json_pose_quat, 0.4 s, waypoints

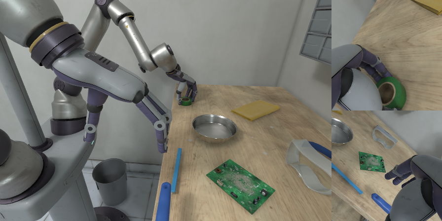R 381 -278 188, 0 0 -100, 100 2 0, 106, tips 16 -12 136, 28 115 137, 5 116 138, -18 116 134. L 545 232 18, 0 0 -100, -82 -57 0, 53, tips 16 -17 137, 26 -85 138, 6 -88 138, -15 -82 134. Camera 453 -533 372, 0 88 -47, 100 0 0
{"right": {"position": [0.381, -0.278, 0.188], "rotation": [0.002, -0.699, -0.715, 0.002], "gripper": 0.106, "thumb": [0.016, -0.012, 0.136], "index": [0.028, 0.115, 0.137], "middle": [0.005, 0.116, 0.138], "ring": [-0.018, 0.116, 0.134]}, "left": {"position": [0.545, 0.232, 0.018], "rotation": [0.002, -0.887, 0.462, 0.002], "gripper": 0.053, "thumb": [0.016, -0.017, 0.137], "index": [0.026, -0.085, 0.138], "middle": [0.006, -0.088, 0.138], "ring": [-0.015, -0.082, 0.134]}}

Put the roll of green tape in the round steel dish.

{"left": {"position": [0.547, 0.224, 0.029], "gripper": 0.038, "thumb": [0.018, -0.036, 0.133], "index": [0.025, -0.071, 0.136], "middle": [0.005, -0.077, 0.136], "ring": [-0.015, -0.079, 0.134]}}
